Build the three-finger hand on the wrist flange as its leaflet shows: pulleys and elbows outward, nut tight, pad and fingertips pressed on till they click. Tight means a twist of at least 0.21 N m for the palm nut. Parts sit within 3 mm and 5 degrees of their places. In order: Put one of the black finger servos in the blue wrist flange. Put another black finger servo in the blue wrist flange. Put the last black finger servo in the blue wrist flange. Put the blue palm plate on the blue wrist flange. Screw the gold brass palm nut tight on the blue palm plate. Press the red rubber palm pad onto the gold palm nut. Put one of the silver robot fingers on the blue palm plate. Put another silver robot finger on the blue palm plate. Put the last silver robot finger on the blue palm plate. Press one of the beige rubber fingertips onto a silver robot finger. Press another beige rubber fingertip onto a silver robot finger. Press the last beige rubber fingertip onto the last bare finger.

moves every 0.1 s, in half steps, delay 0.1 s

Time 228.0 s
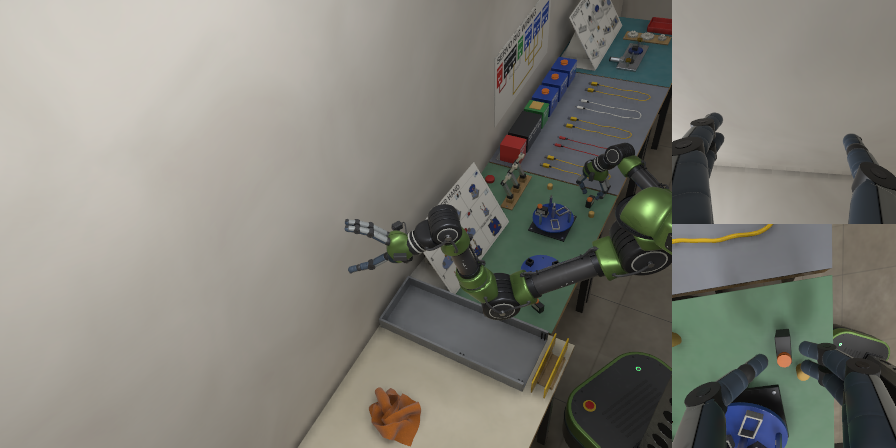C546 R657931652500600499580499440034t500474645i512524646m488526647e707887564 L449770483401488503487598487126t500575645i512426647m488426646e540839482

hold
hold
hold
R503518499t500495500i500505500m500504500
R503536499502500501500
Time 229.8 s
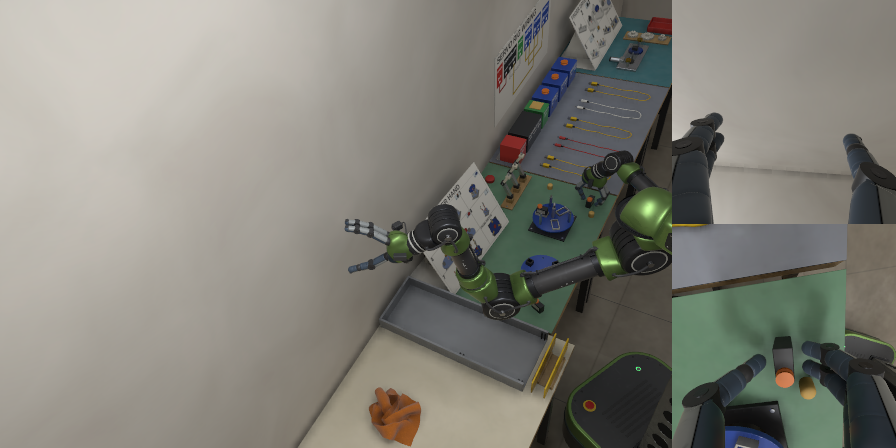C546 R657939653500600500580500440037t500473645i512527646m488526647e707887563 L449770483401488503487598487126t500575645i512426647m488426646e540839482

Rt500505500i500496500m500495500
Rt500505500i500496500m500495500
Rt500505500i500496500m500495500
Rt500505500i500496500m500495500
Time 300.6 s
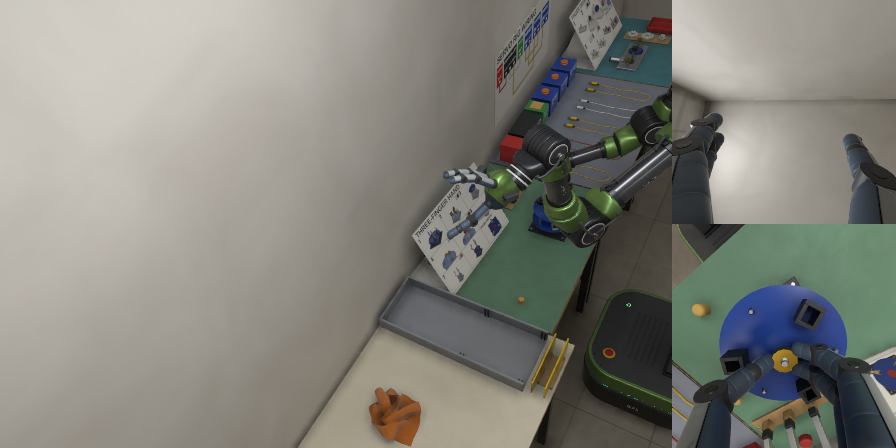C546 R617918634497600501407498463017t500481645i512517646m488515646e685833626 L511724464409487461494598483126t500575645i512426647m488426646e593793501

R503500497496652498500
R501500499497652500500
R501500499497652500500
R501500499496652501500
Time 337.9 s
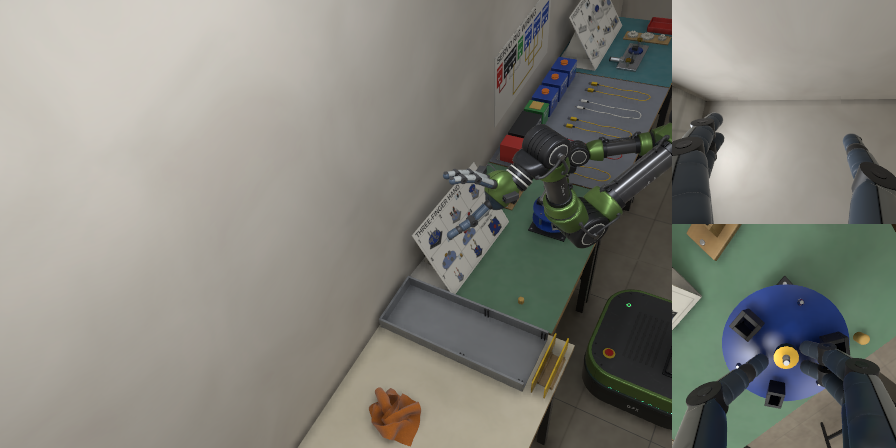C546 R617918633500600500596500528033t500474646i512526647m488525646e718844628 L511724463409487461494598483126t500575645i512426647m488426646e593793501

R500404508501502501500
R494374514501504501500i500498499
R487364522500506500500i500496499
R481362533i500496499
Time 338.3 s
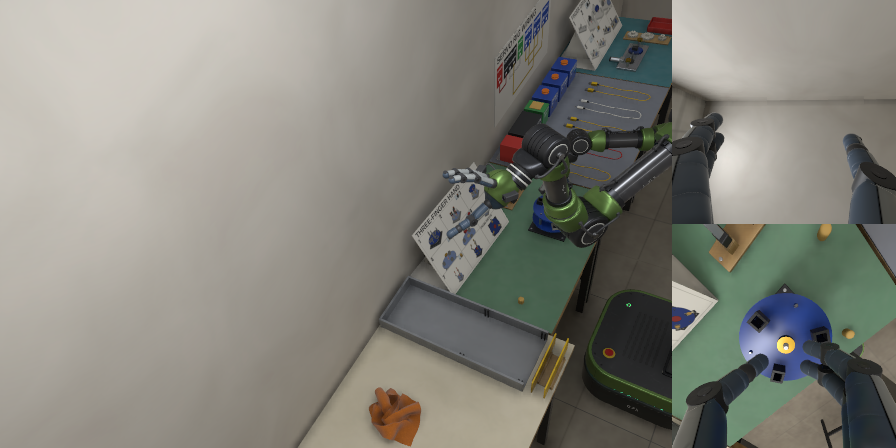C546 R616903635500600500596500527035t500474646i512528647m488525646e720844628 L511724464409487461494598483126t500575645i512426647m488426646e593793501

R473366545500506500500
R466372558500506500500
R460378566500506500500
R455386575500506500500
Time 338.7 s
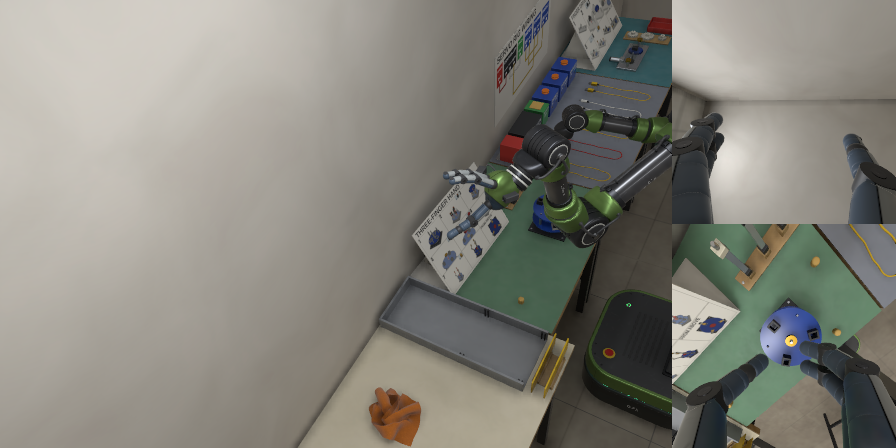C546 R611882642499600500597501524033t500474646i512525647m488525646e714843630 L511724463409488461494598483126t500575645i512426647m488426646e593793501

R450394582501508499500
R446400589501508499500
R442408595501508499500
R438418601500508500500
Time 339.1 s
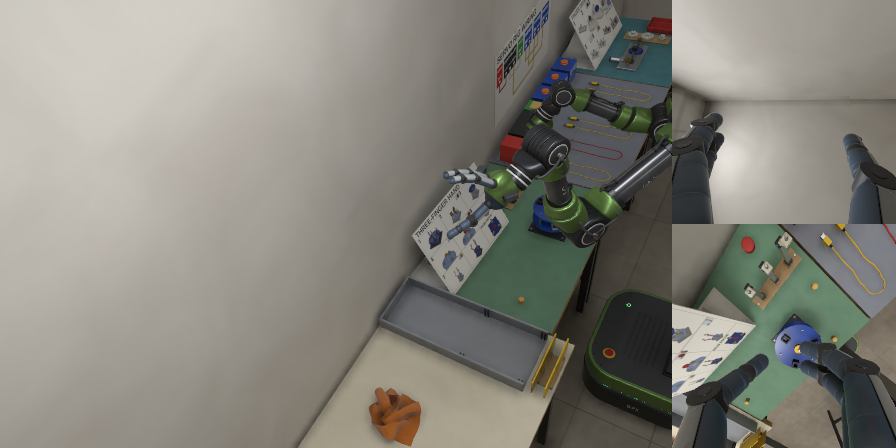C546 R602864655500600500598500520033t500474646i512525647m488525646e700839635 L511724464409487461494598483126t500575645i512426647m488426646e593793501

R435428607500508500500
R432436610500510500500
R432444612500510500500
R429452615500510500500
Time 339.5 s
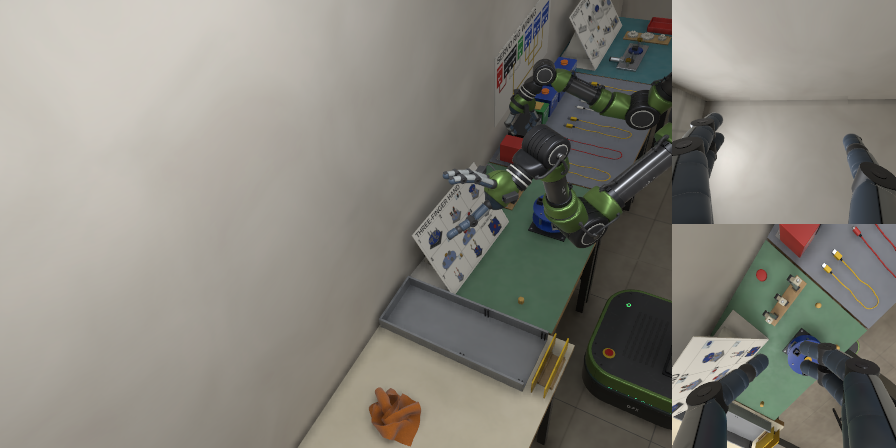C546 R591853673500600500599500515033t500474646i512525647m488525646e685831645 L511724464409488461494598483126t500575645i512426647m488426646e593793501

R428462618501510501500
R427472619501510501500
R430492617501512501500
R433516611501514501500
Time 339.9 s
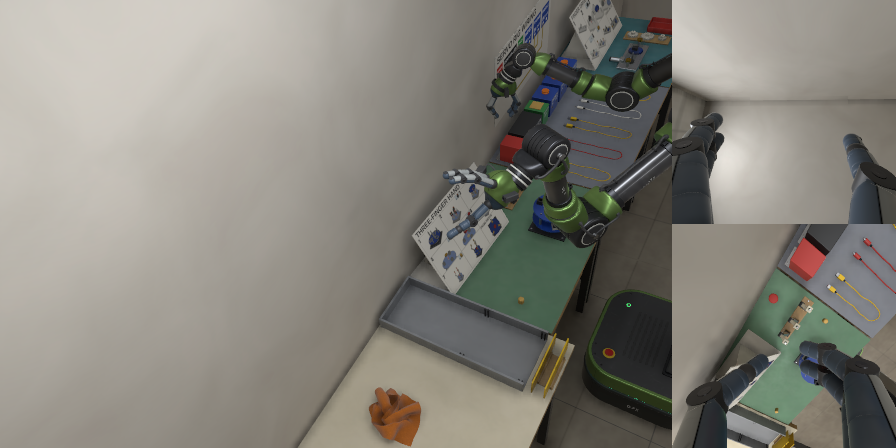C546 R578847692501600500600499509033t500474646i512525647m488525646e672817656 L511724464409487461494598483126t500575645i512426647m488426646e593793501

R449528586500512503500
R472524552
R490512522
hold
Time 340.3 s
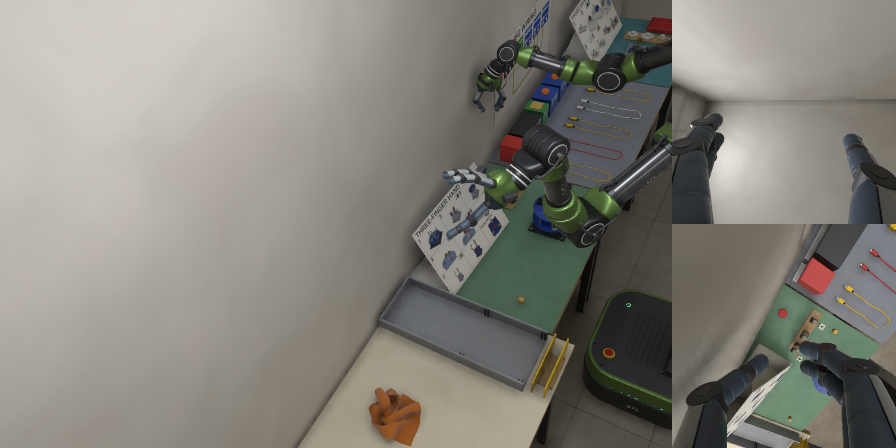C546 R570851705501600499600499503033t500474646i512525647m488525646e663803665 L511724464409488461494598483126t500575645i512426647m488426646e594793501

hold
hold
hold
hold
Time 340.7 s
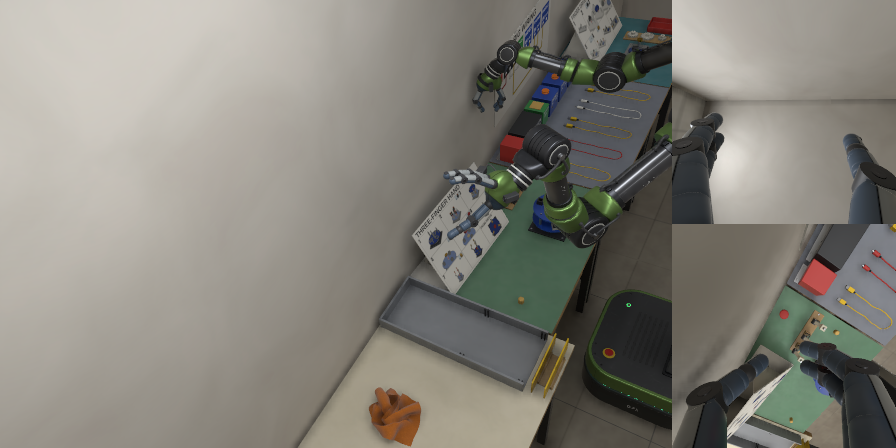C546 R570851706500600500600500503033t500474646i512525647m488525646e663803665 L511724463409487461494598483126t500575645i512426647m488426646e594793501

R503500500
R503500500
R504500499
hold
hold
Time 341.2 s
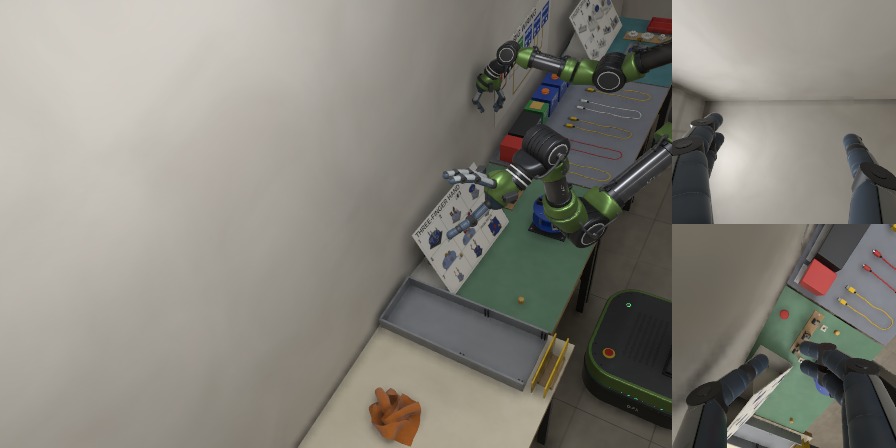C546 R569851706500600500600500503033t500474646i512525647m488525646e663803665 L511724464409488461494598483126t500575645i512426647m488426646e593793501

hold
hold
hold
R503502500 L504502502
R503508500e496502501 L506508500e498510504
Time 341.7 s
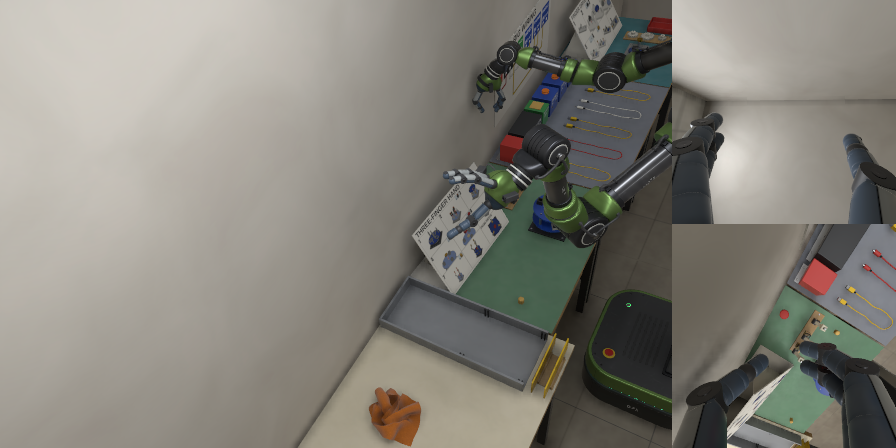C546 R569851706500600500600500503033t500474646i512525647m488525646e663803665 L511724464409488461494598483126t500575645i512426647m488426646e594793501

R504518499e496512501 L506518500e498520504
R506528500e496526501 L506528500e497530503
R506538500e496534501 L504536502e497538503
R504546502e496540501 L504546502e498548504
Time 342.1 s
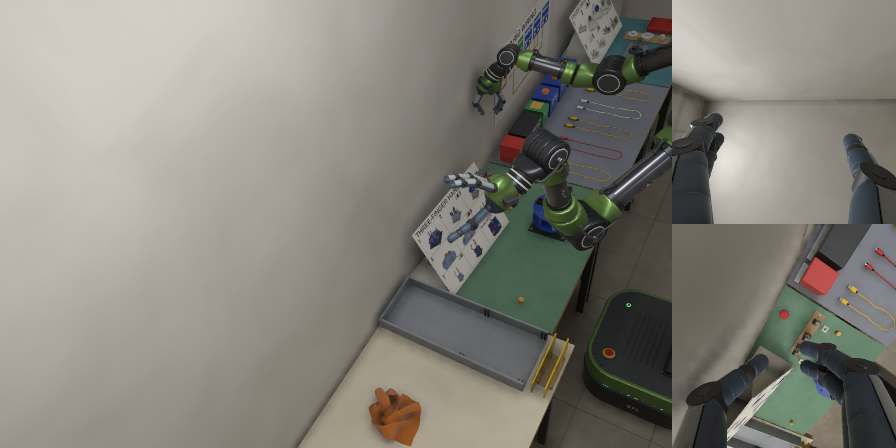C546 R569855705500600500600500503033t500474646i512525647m488525646e663806665 L511728463409488461494598483126t500575645i512426647m488426646e594796501

R503556500e496544501 L504554502e501556504
R503560500e496546501 L504560502e501560504
R503560500e496548501 L506558500e501560504
R504558499e496550501 L506556500e500558503
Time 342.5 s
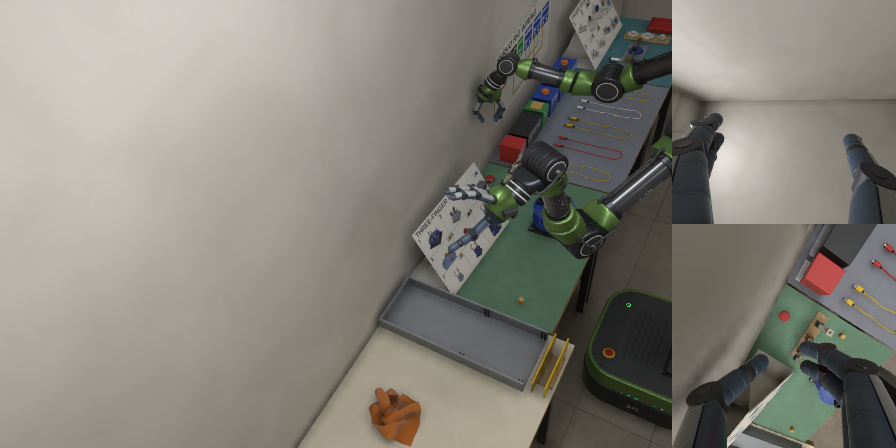C546 R569864706500600500600500503033t500474646i512525647m488525646e663814665 L511737464409488461494598483126t500575645i512426647m488426646e594805501

R506554500e496550501 L506552500e500556503
R506552500e496548501 L503552500e498554504
R506552500e496546501 L503552500e498554504
R503552500e496546501 L504550502e498552504
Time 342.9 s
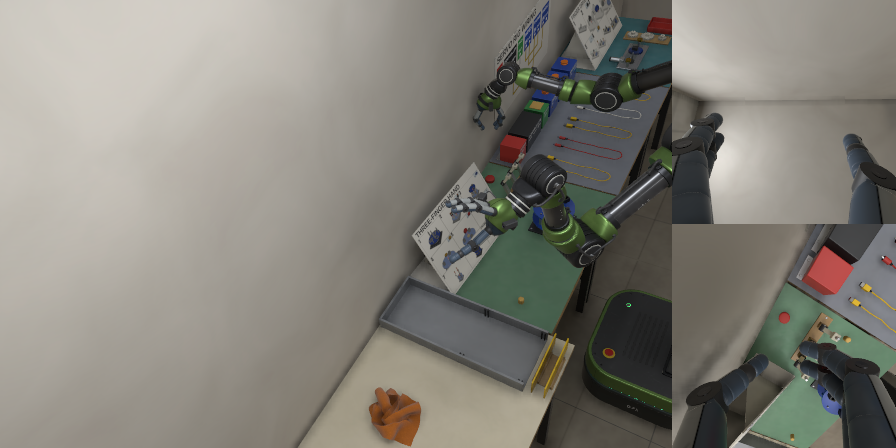C546 R569874706500600500600500503033t500474646i512525647m488525646e663823665 L511746463409487461494598483126t500575645i512426647m488426646e594814501

R503554500e496548501 L504552502e498554504
R503550500e496548501 L506550500e497554503
R504552499e496550501 L506552500e500556503
R504552499e496548501 L506550500e499554501
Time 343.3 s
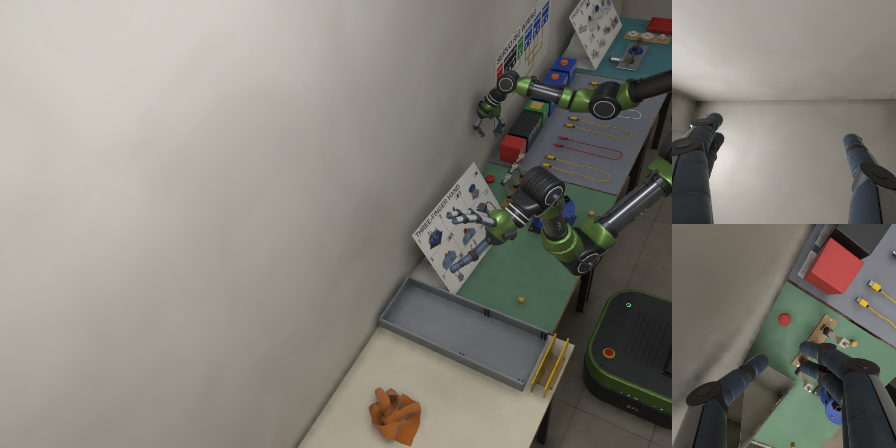C546 R569883706500600500600500503033t500474646i512525647m488525646e663832665 L511755464409487461494598483126t500575645i512426647m488426646e594823501

R506552500e496548501 L506550500e498552504
R504550502e496546501 L504548502e497552503
R504550502e496548501 L504548502e497552503
R503552500e496548501 L504552502e498554504
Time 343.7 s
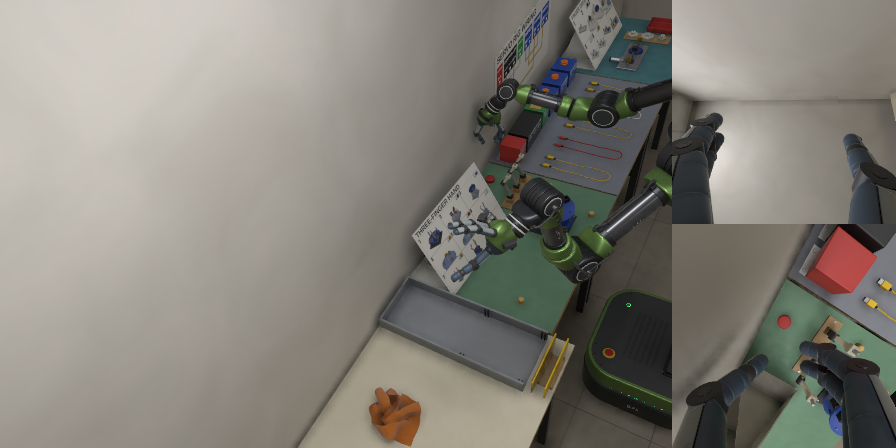C546 R569892706500600500600500503033t500474646i512525647m488525646e663840665 L511764464409487461494598483126t500575645i512426647m488426646e594832501

R503552500e496548501 L503552500e500554503
R503552500e496548501 L503552500e500554503
R504552499e496548501 L504552499e500554503
R504552499e497548500 L506550500e500554503
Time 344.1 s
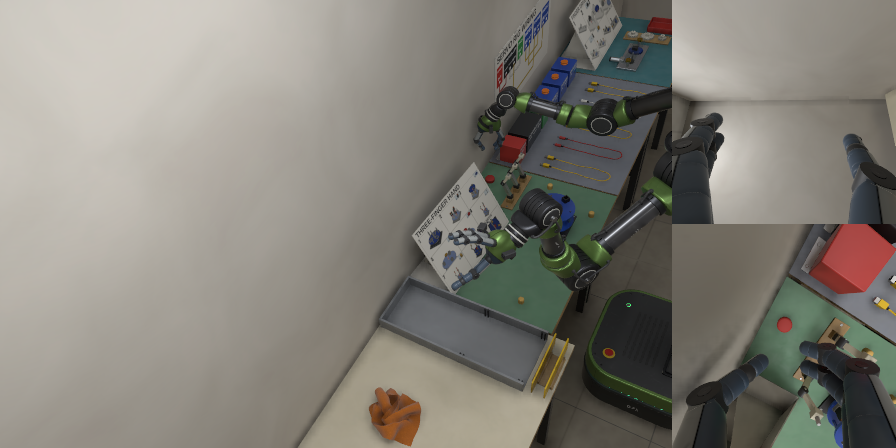C546 R569901706500600500600500503033t500474646i512525647m488525646e663849665 L511773464409488461494598483126t500575645i512426647m488426646e594841501

R504550499e496548501 L506548500e498552504
R503550500e496548501 L504550502e498552504
R503552500e496548501 L504552502e498554504
R503552500e496548501 L504552502e498554504
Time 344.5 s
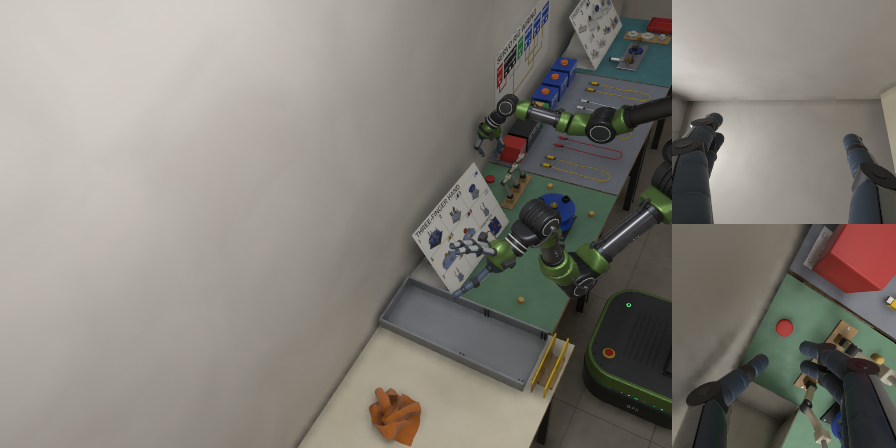C546 R569909706500600500600500503033t500474646i512525647m488525646e663858665 L511782463409487461494598483126t500575645i512426647m488426646e594850501

R503552500e496548501 L504550502e498554504
R504552502e496550501 L504552502e500554503
R504552502e496550501 L503552500e499554501
R506554500e497552500 L503554500e500556503
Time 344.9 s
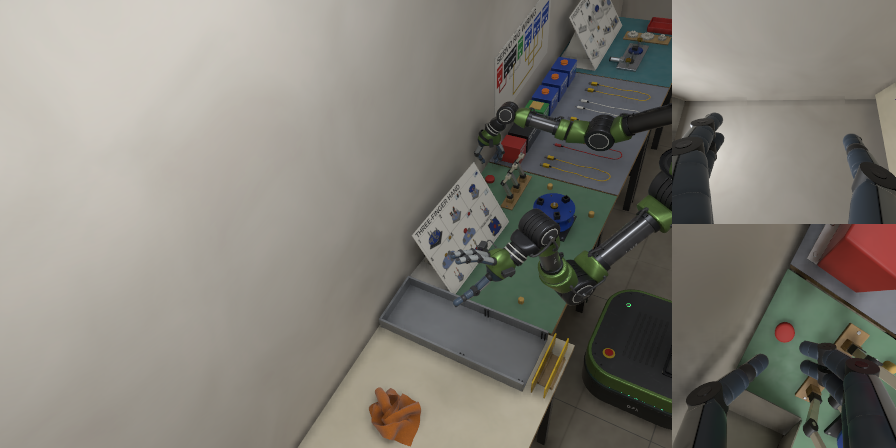C546 R569918706500600500600500503033t500474646i512525647m488525646e663867665 L511791464409487461494598483126t500575645i512426647m488426646e594858501

R503554500e497550500 L503552500e500554503
R503554500e497550500 L506550500e500554503
R503550500e496550501 L506550500e499552501
R503546500e496550501 L506544500e496550501
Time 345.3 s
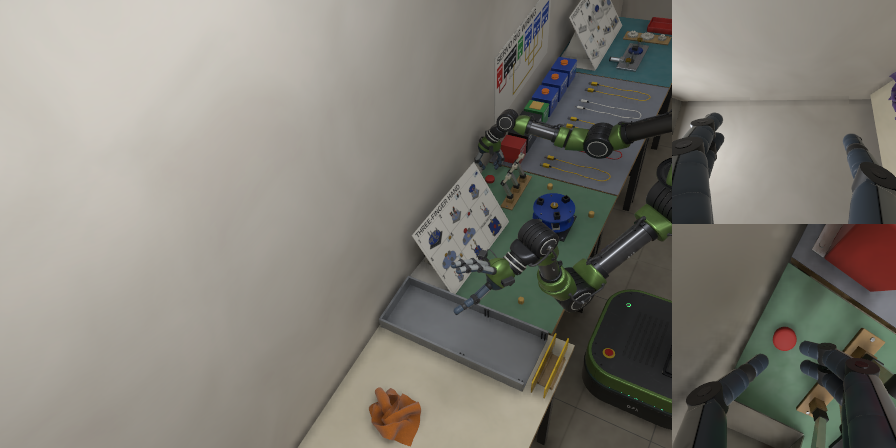C546 R569927706500600500600500503033t500474646i512525647m488525646e663876665 L511800464409488461494598483126t500575645i512426647m488426646e594868501

R503538500e496548501 L504538502e493544501
R503530500e496536501 L503528500e496534501
R503520500e497522500 L503520500
hold
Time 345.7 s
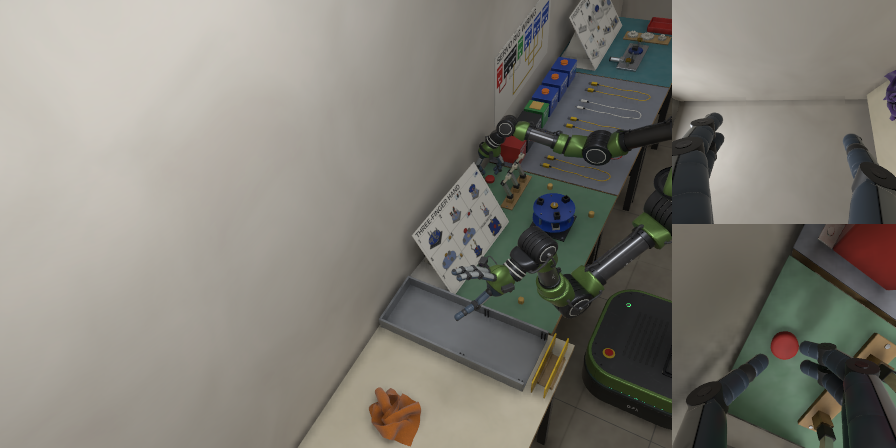C546 R569934706500600500600500503033t500474646i512525647m488525646e663885665 L511806464409487461494598483126t500575645i512426647m488426646e593875501

hold
hold
hold
hold
R503520497t500492500i500508500m500508500
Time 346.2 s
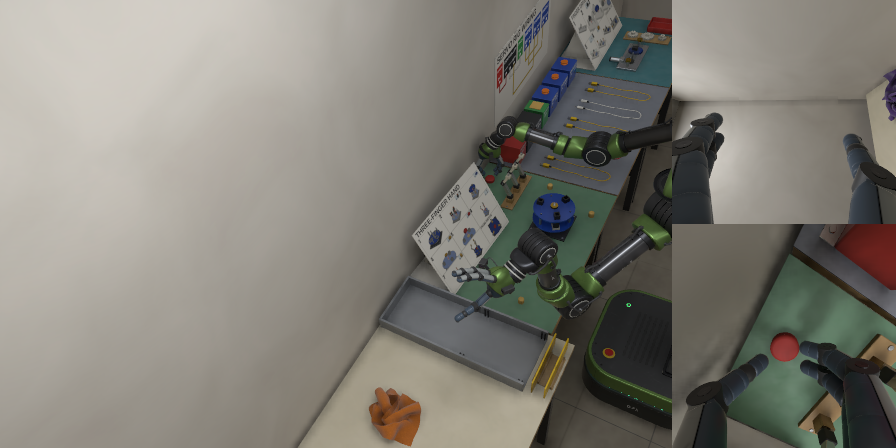C546 R569935706500600500600500503033t500474646i512525647m488525646e663886665 L511807463409487461494598483126t500575645i512426647m488426646e593876501

R503536497t500490500i500510500m500510500 L504498502
R504544496501500499500
R503538497
R501526499t500498500
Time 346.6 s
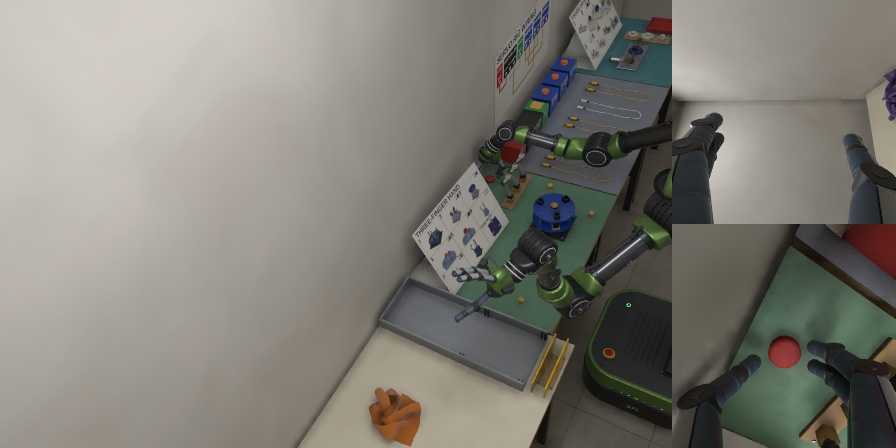C546 R569940705500600500600500503051t500465646i512534647m488534646e663887664 L511807464409488461494598483126t500575645i512426647m488426646e593876501

R503518500
hold
R503506500
hold
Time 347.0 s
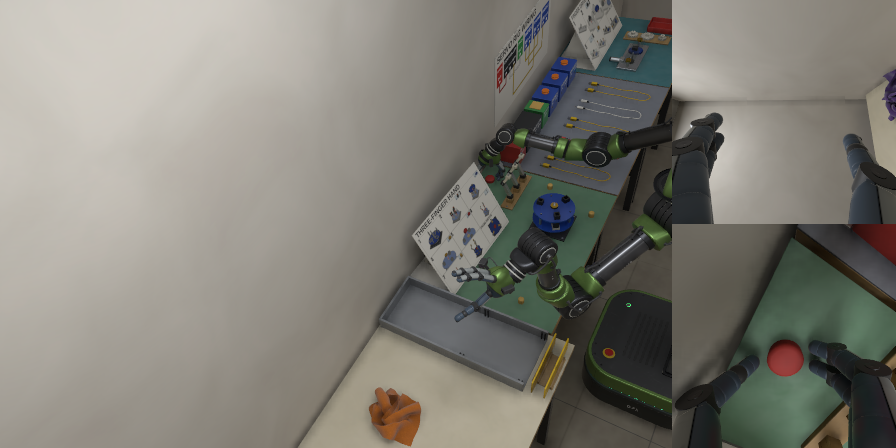C546 R569943705501600500600499503053t500464646i512535647m488535646e663887664 L511807464409488461494598483126t500575645i512426647m488426646e593876501

hold
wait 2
Rt500505500i500495500m500495500
hold
Rt500505500i500495500m500495500
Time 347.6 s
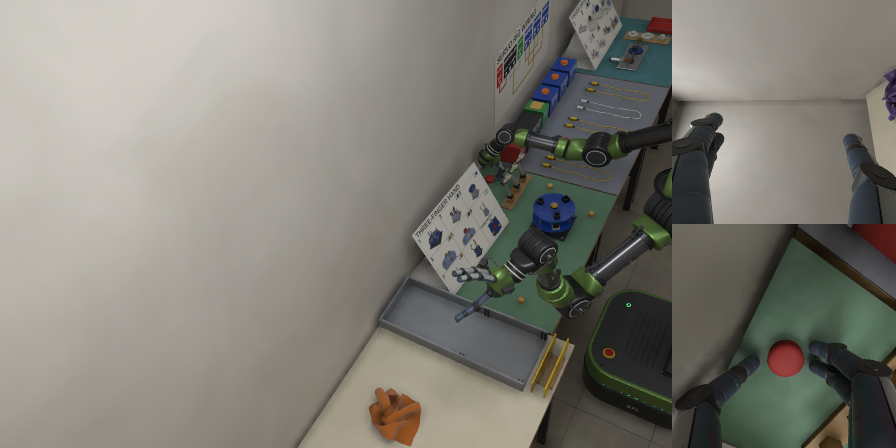C546 R569943705500600500600500503052t500465646i512535647m488534646e663886664 L511807463409487461494598483126t500575645i512426647m488426646e593876501

Rt500505500i500495500m500495500
Rt500505500i500494500m500495500
Rt500505500i500494500m500495500
Rt500505500i500494500m500495500
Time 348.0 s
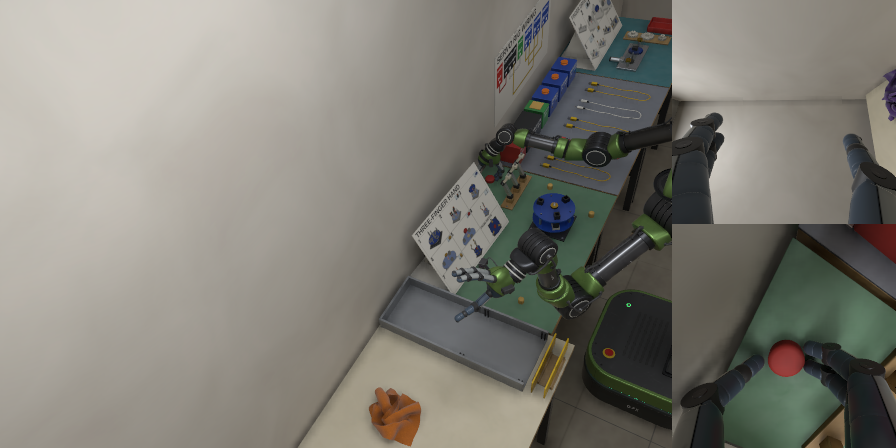C546 R569943705500600500600500503040t500470646i512529647m488528646e663886664 L511807463409488461494598483126t500575645i512426647m488426646e593876501

Rt500506500i500494500m500495500
R507494499t500501500i500494500m500499500
R509456498t500504499i500497499m500498499
R514410495500498500500t500508497i500495498m500495498
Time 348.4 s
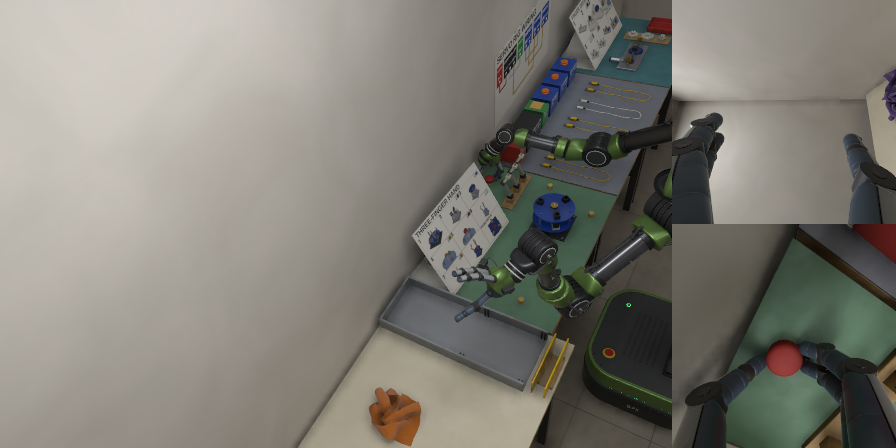C546 R569943705500600500600500503034t500473646i512524647m488524647e663887664 L511807463409487461494598483126t500575645i512426647m488426646e593876501

R523370490500494500500t500509497
R538358482500492500500i500494498m500494499
R554358473500492500500t500509498i500492498m500493499
R566366465500492500500t500509497i500491497m500492498
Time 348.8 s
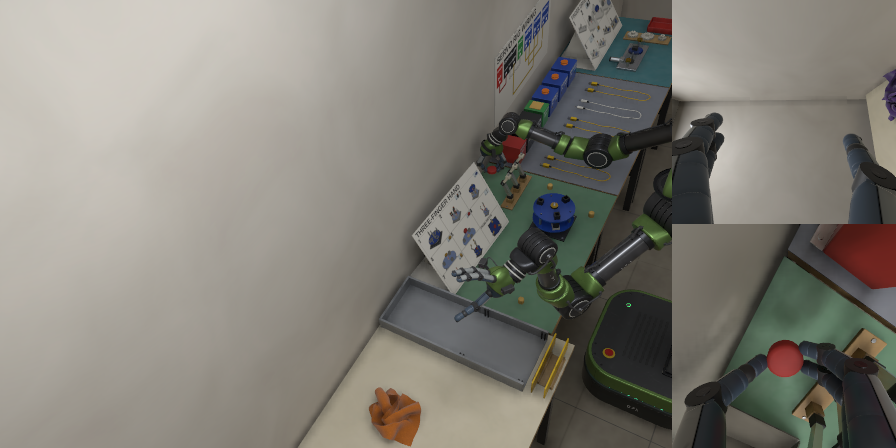C546 R572926704500600501600500505032t500475645i512524647m488524646e664889664 L511807464409487461494598483126t500575645i512426647m488426646e593876501

R578374455499490499500t500510497
R587382444499490499500m500491497
R592394431499488499500
R594406419500488500500m500492498
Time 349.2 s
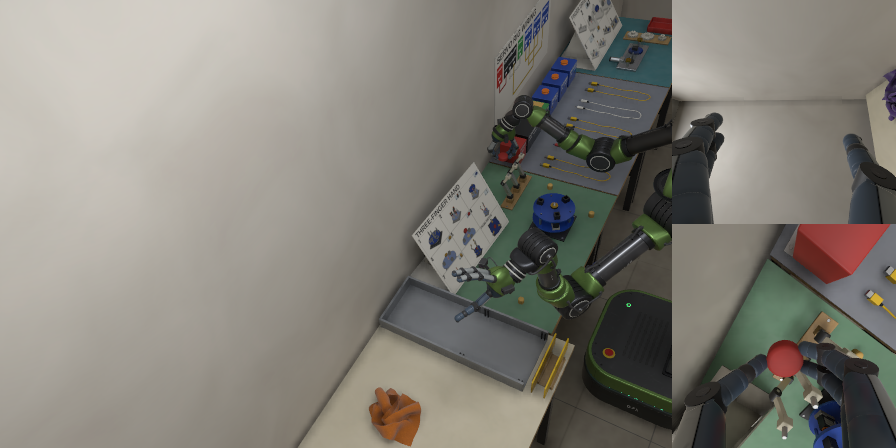C546 R583905697499600501599501510032t500475645i512524646m488524646e667893662 L511807464409487461494598483126t500575645i512426647m488426646e593876501

R596420406501486504500
R594430395504488510500
R591442386505486514500
R586454377506486519500
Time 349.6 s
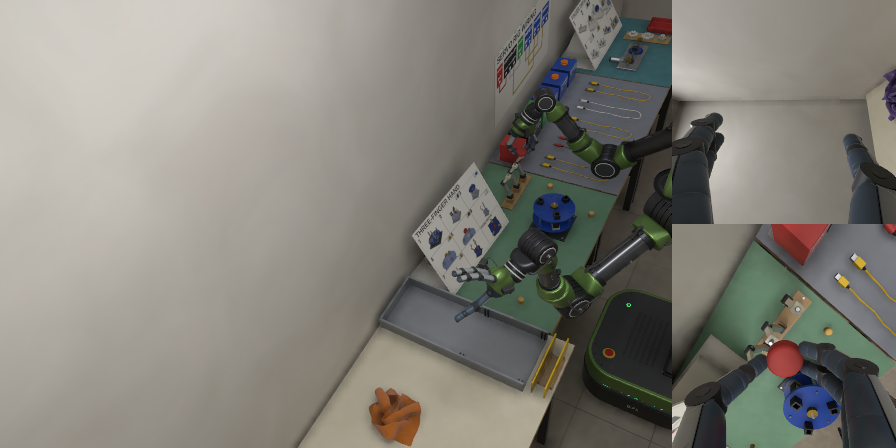C546 R598891683496600502598504517032t500475645i512524646m488524646e671899658 L511807463409488461494598483126t500575645i512426647m488426646e593876501

R579470370506486519500
R571488364505486517500
R559510362501486510500
R547532361497484503500
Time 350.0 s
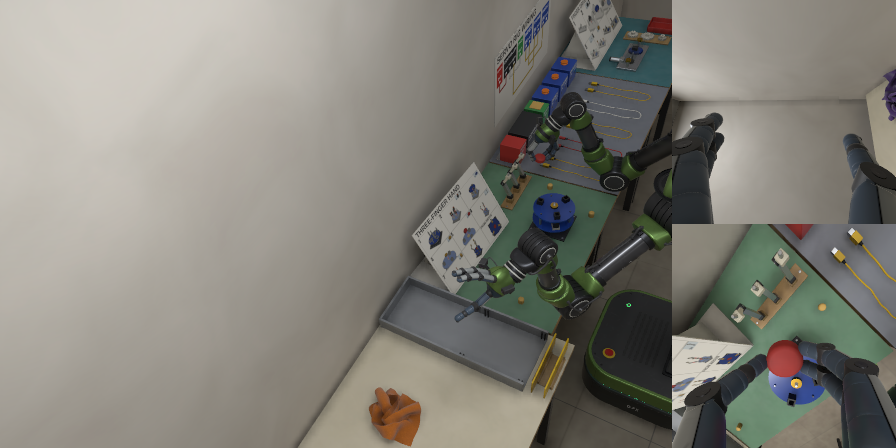C546 R611885662484599506596514525032t500475645i512524646m488524646e676907648 L511807463409487461494598483126t500575645i512426647m488426646e593876501

R531562373495484491500
R520588391494486481500
R510604418494490476500
R506608446494492473500
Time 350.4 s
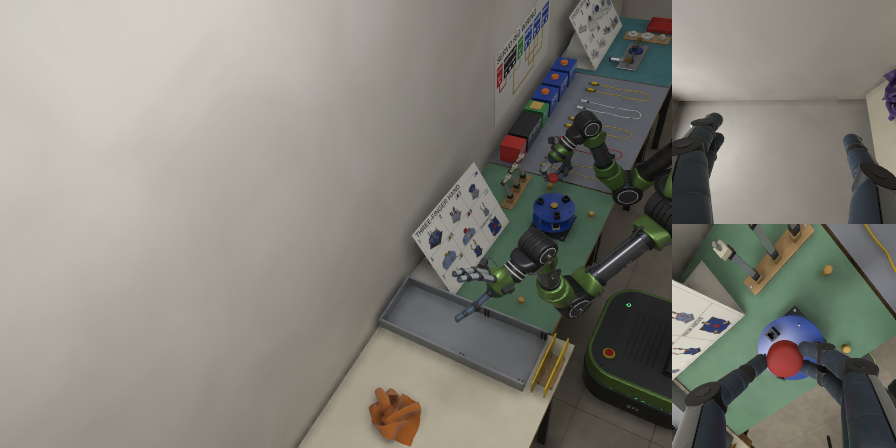C546 R616893640486599503594512533032t500475645i512524646m488524646e684915636 L511807463409488461494598483126t500575645i512426647m488426646e593876501

R504590472497494479500
R505568488498496486500
R504542496
R501524499
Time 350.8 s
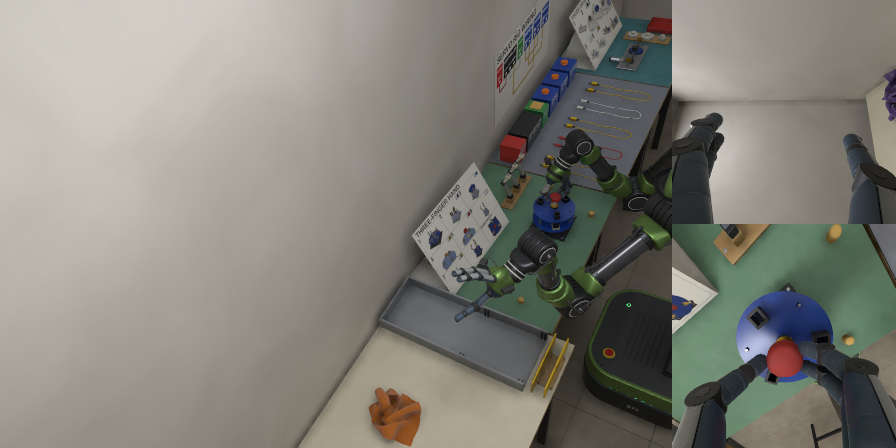C546 R617909633499600501593500536032t500475645i512524646m488524646e690919632 L511807464409488461494598483126t500575645i512426647m488426646e593876501

R501512499
R503508500500500500500
hold
hold
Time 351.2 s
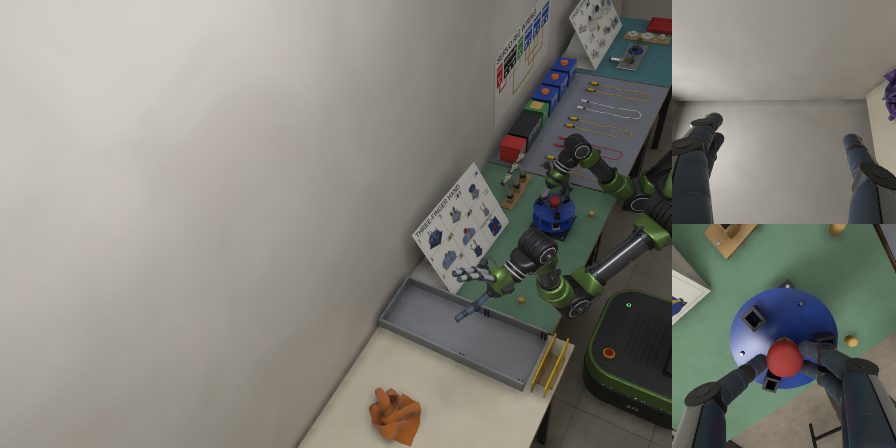C546 R617913633500600501593499537032t500475645i512524646m488524646e692920632 L511807464409487461494598483126t500575645i512426647m488426646e593876501

R501498501
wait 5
R503498500
hold
hold
R501500501501500499500
R501502501502500496500
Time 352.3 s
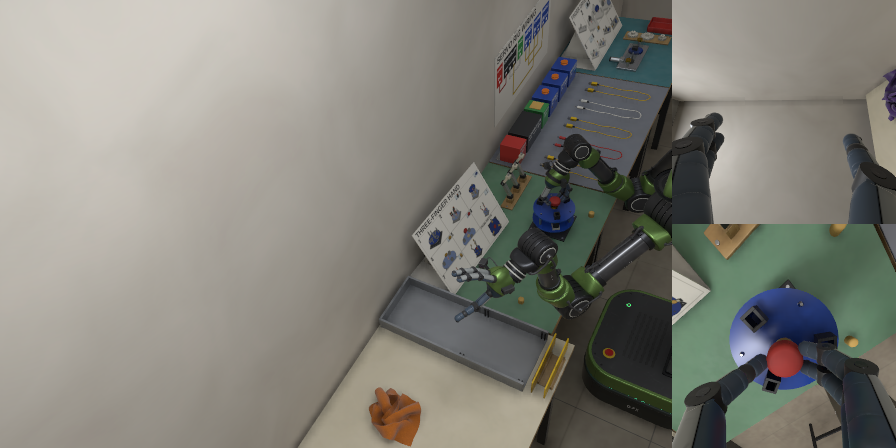C546 R617913633501600501593499537032t500475645i512524646m488524646e692920632 L511807464409488461494598483126t500575645i512426647m488426646e593876501

R501506501
R503508500
R503510500
R503510500
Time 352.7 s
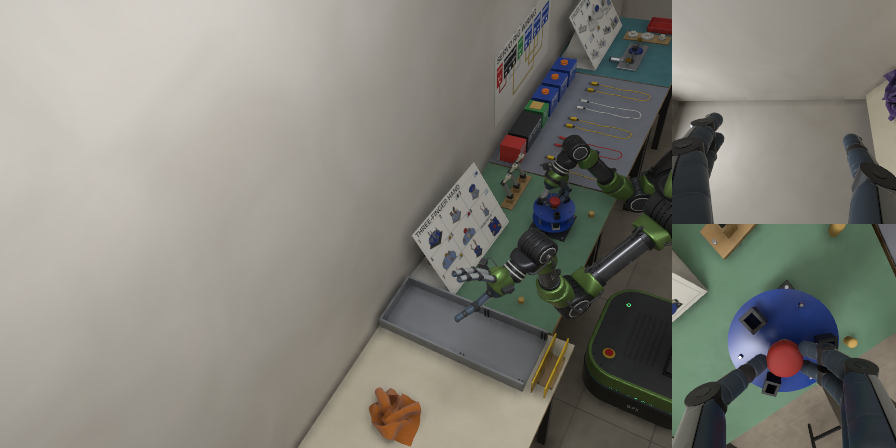C546 R617914633503600501593497537032t500475645i512524646m488524646e692919632 L511807464409488461494598483126t500575645i512426647m488426646e593876501

hold
hold
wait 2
R503504500t500514496i500488497m500487496
R503510500t500516495i500486496m500485495
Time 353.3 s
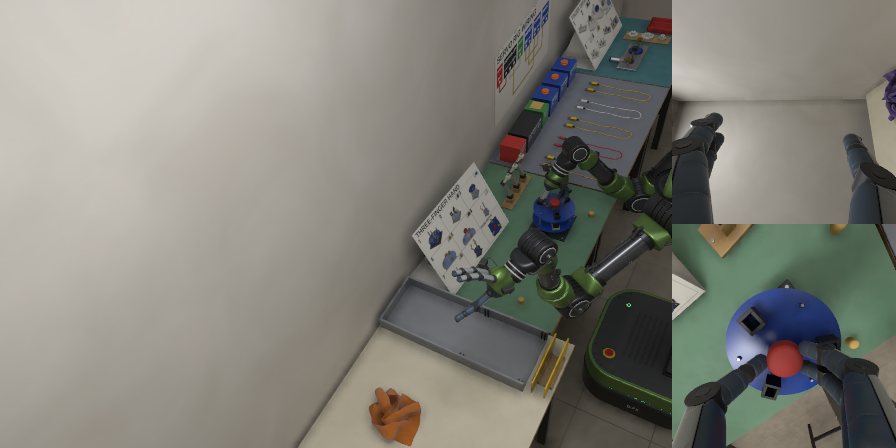C546 R617915633503600501593497537032t500475645i512524646m488524646e693920632 L511807464409488461494598483126t500575645i512426647m488426646e593876501

R503514500t500517495
R503514500
R503514500i500486496
hold
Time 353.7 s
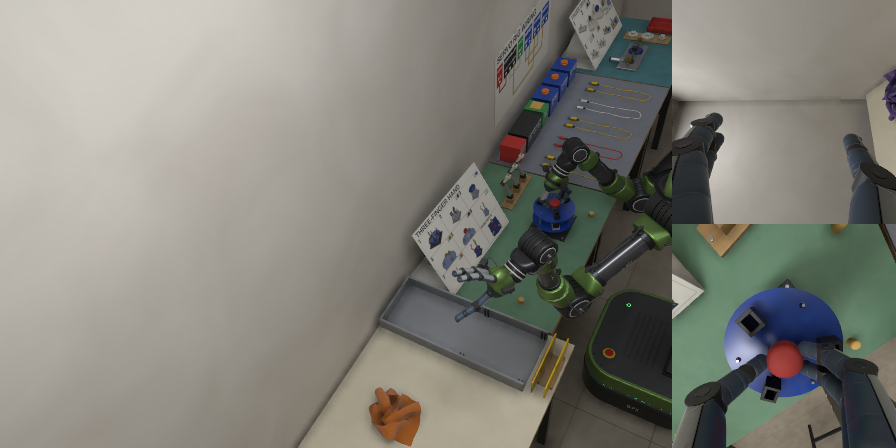C546 R617916633502600501593497537031t500475645i512523646m488523646e694920631 L512807463409487461494598483126t500575645i512426647m488426646e593876501

R503506500
R503498500
R503496500
R503496500
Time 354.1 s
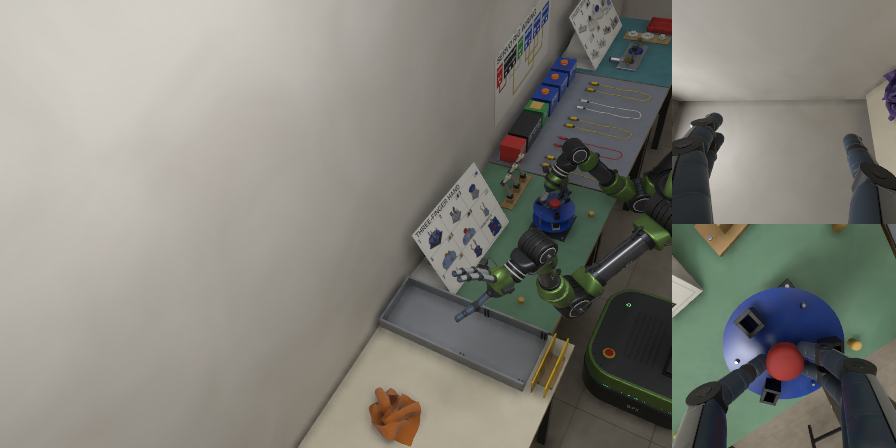C546 R617917633502600501593497537029t500476645i512522646m488523646e694920631 L511807464409488461494598483126t500575645i512426647m488426646e593877501

hold
Rt500510497i500492497m500490497
Ri500492498
hold
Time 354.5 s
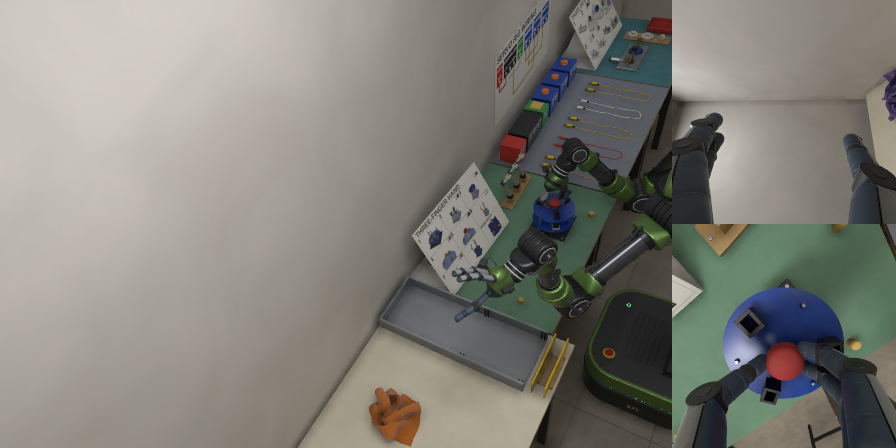C546 R617917633503600501593497537029t500476645i512522646m488523646e694920631 L511807464409488461494598483126t500575645i512426647m488426646e593876501

hold
R503498500
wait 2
R503504500
R503508500
